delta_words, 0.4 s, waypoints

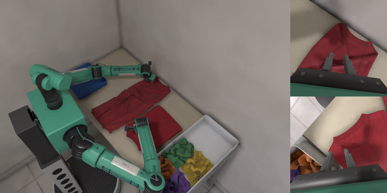R -22 1411 735, 0 100 0, -15 0 99, 34. L 36 1448 1291, 16 93 33, 90 0 -44, 30. Base. Camera 1543, 0 79 61, 100 0 0

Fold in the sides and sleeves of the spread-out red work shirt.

R right 0 L right 27 down 35 away 50 ccw 8 B500500500
